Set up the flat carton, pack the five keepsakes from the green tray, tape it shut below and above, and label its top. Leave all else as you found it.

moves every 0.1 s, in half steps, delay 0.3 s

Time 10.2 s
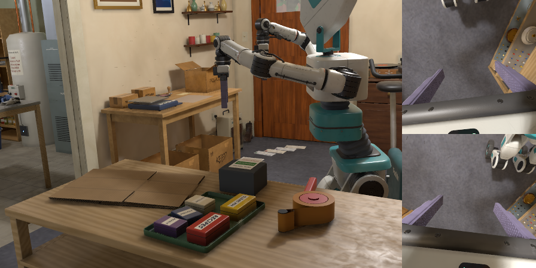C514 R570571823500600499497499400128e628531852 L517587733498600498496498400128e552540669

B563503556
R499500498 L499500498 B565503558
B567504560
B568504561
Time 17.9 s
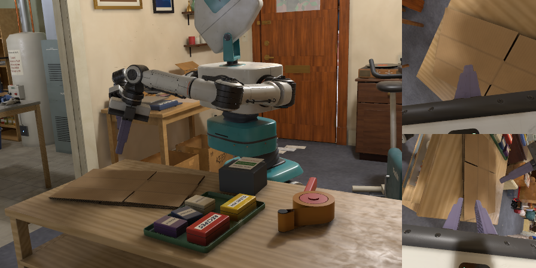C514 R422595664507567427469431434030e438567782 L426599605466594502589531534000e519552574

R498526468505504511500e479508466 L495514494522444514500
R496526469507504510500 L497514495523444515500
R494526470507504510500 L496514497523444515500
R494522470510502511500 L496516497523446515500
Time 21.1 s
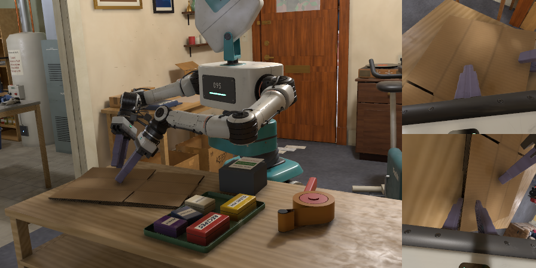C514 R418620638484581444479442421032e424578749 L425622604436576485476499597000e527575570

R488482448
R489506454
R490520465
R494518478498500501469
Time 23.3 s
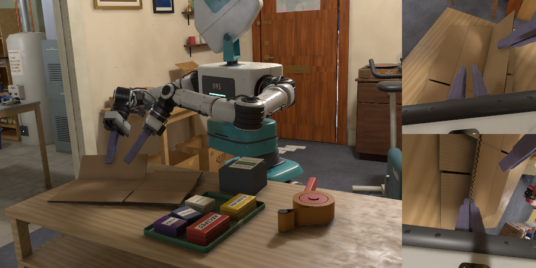C514 R415613625484580442481440423003e422576738 L435602602440579487491509599025e533562565

R495428476518500496500 L533442522446518475500
R491426469520500495500 L517480543445502474500e414416578
R491430464520500495500 L505512560444488476500e395404618
R490440462516500497500 L502532568447476479500e388422649
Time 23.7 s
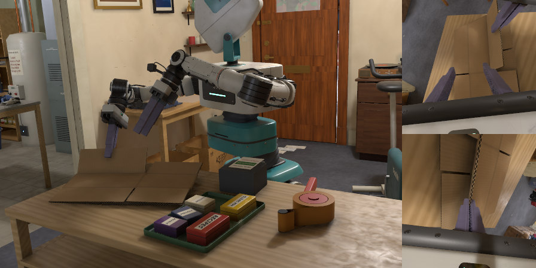C514 R414603623487585449481448417002e421567726 L449578601449582473518541590070e532540568

R490450465513502498500 L503540570454468483500e391462665
R491462473510502497500 L495540554464472486500e420488642
R495476480506502499500 L484538530478482491500e452500606
R498488487 L469536500489492496500e479496562
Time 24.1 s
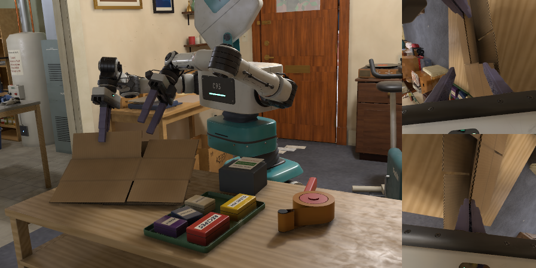C514 R412588615491592462479461410002e425554707 L450581615469571437518570569070e508524599

R498496496500500500500 L458534478e493492532
R498500501 L457530472e496500511
L464526476502502499460
L478516486502502499460
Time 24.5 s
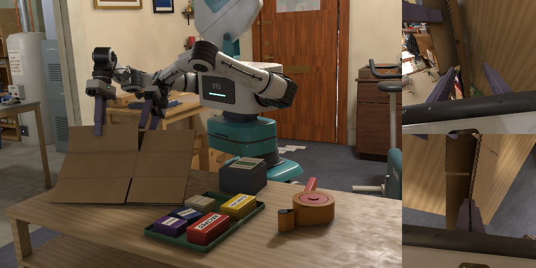C514 R412584611491594466478465409002e427550702 L447588620482561423515579559070e502524615

L493504495501502502460
L500500500501500502500
R500500500 L500500500500500500460
L501502502500500500468
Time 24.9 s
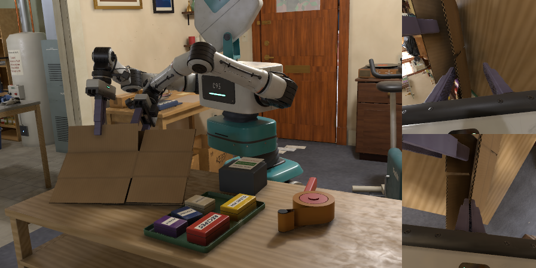C514 R412583611492593465479464409002e427550703 L439594615481561423515579559064e500526616

hold
hold
hold
hold
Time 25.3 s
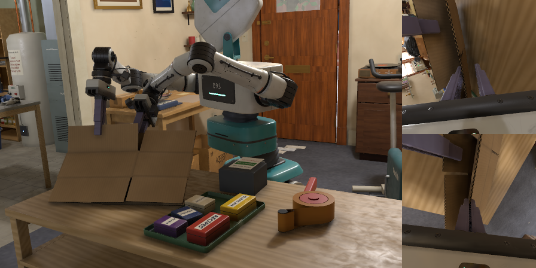C514 R412583611492594466479465409002e427550702 L439593615481561423514579559011e500526616

hold
hold
R503480523502514499500 L505482515507512496500
R507460550504528498500 L511460532513526496500
R512440570504538498500 L518444545517536494500
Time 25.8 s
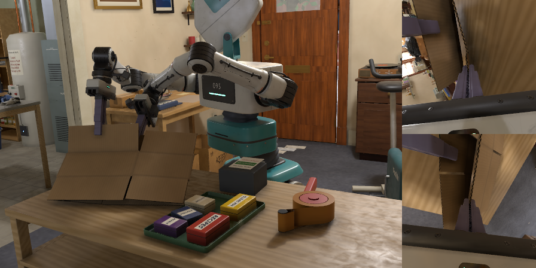C514 R412583611492594466479465409002e427550702 L439593615481561423515580559003e500526616

R515434580505546496500e494454543 L521438552518544491500
R513434581506550495500e503432547 L522440554519548489500
R510438575506552495500e512422547 L521448557518550487500
R507444568505554496500e517428543 L522456554515552486500
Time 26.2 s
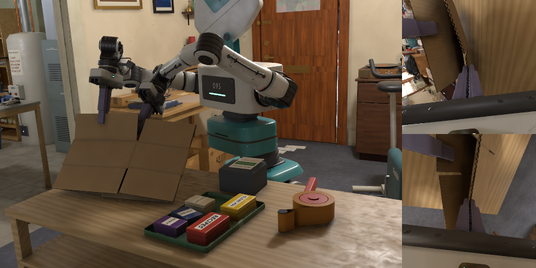C514 R414572625484595472454468417003e425543711 L442582624465570438536571560002e510516607

R503454561504554494500e519436535 L523460551513552485500
R501466551504554494500e525436528 L525466546512552483500
R499474543504556494500e529438523 L526472539512552483500
R496484533504556494500e531446514 L529476528508554485500
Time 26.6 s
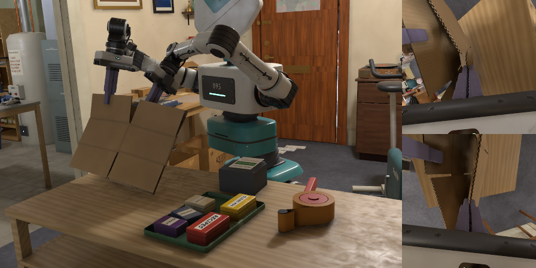C514 R416560640480597484424475440003e429527719 L447572636453580463565559548002e519513597

R496492524504556494500e529456504 L533480517506554486500
R498500514503556492500e522470494 L538484504505554487500
R502506504500556491500e513486485 L542486490503554487500
R504512489499556489500 L545488474501554488500
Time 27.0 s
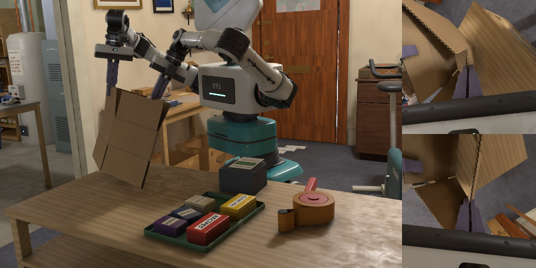C514 R416556647483598494406482471003e434518722 L452567642453587485584549523002e524515589

R506518479499556489500 L548488461500554491500
R508522467497556488500 L550492448499554494500
R510520457493556486500 L555494440497552495500
R509518446490554485500 L556494432498550496500
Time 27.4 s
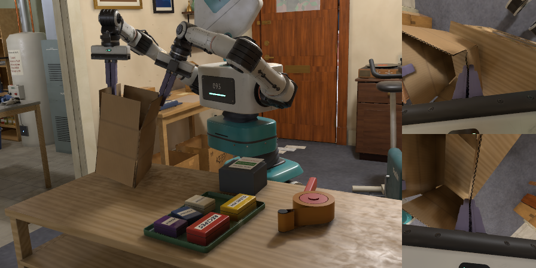C514 R418557647495600501402495518003e437515716 L463565638461592507590540481002e534526574

R508516438489552483500 L557492430498550496500
R499508429484550481500 L550484438496548495500
R484504427479548479500 L535482454492544493500
R457512443472544476500 L499496489486540489500
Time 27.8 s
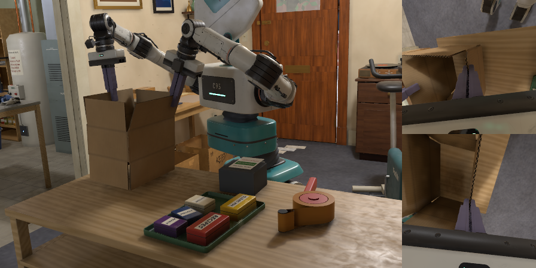C514 R421561636509599494417511555003e438519707 L475564623470593521576536447002e546537563

R436520465469540477500 L468510511480536486500e428470535
R451516504477542485500 L449510483478536486500e442456540
R485504537488542495500 L446502435480538490500e468450536
R521496543496540502500 L446498408482536495500e480454532
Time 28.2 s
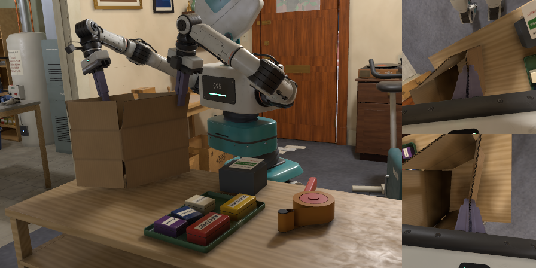C514 R415563625521595475439533572003e436524703 L478563618484597520560525424002e544537564

R544496534499538503500 L441502402485534496500e480462532
R558502523501534502500 L434504412487532497500e461480535
R563504514503530501500 L433506428488528499500e450496534
R551506504503522501500 L449510451491520500500
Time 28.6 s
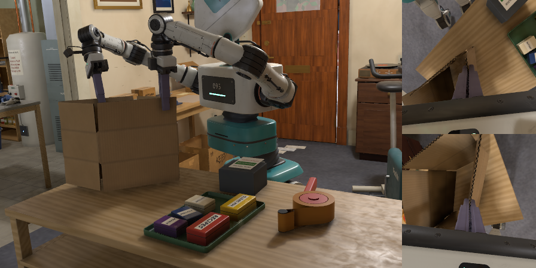C514 R413564633514592464464539585003e430525722 L467563603497600507537508407002e535527572

R535508498503516501500 L468510471494514501500
R523510497503512501500 L478512482494510501500
R518514496503508501500 L482512486496506500500
R511516499 L489508492497502499500
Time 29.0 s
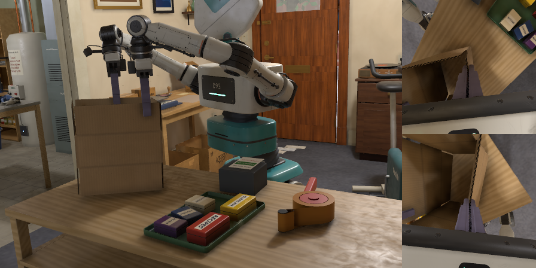C514 R425565635506593464482537591003e432519732 L455565589499600501517501401002e525525580

R504516500
R502516499
hold
R499500498500500500500
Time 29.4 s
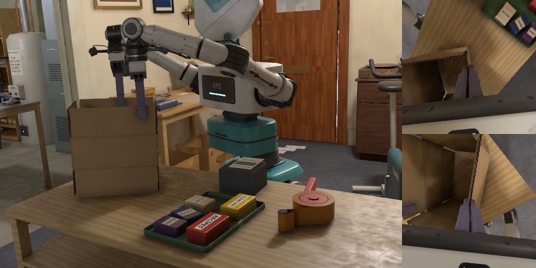C514 R427566635504593463485537592002e432518733 L453566587499600499514500401002e523526581

hold
hold
hold
R500500500500500500533 L498502501498500501534
hold
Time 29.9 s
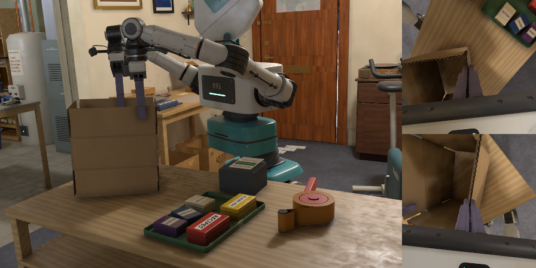C514 R427565635505593463485537592002e432519733 L453566587499600500514500401002e523526581

hold
hold
hold
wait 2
R499488507503502501500 L497480499499500512500
